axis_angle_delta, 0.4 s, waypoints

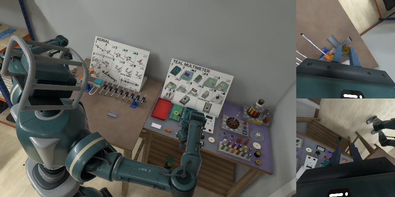R 460 -381 182, 0 0 -100, -92 39 0, 32. L 388 553 134, 0 0 -100, 46 89 0, 23. Base. Camera -141 -558 1056, 57 42 -71, 68 -73 11

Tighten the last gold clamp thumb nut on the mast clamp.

right position: 0.0 0.0 0.0; rotation: -0.39 0.58 0.71 0.2
left position: 0.0 0.1 0.0; rotation: 0.00 -0.01 -1.00 48.9; gripper: 1.6
base: 0.0 0.0 0.0
